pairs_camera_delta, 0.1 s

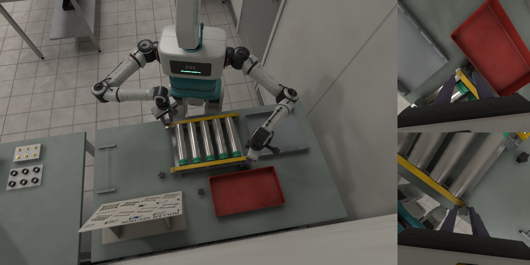R -174 -63 1321, 0 44 90, -78 56 -27, 35. L 262 126 1209, 1 43 90, -37 84 -40, 52. Base. Camera 2127, -1 -43 -90

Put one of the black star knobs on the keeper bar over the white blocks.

R: position x=+0 y=+1 z=+0 rotation rx=-0.1 ry=+0.0 rz=+0.0 grip=-10 | L: position x=-2 y=+10 z=+0 rotation rx=-0.1 ry=+9.6 rz=+19.9 | base forward=+0 left=+0 turn_left=+0.0
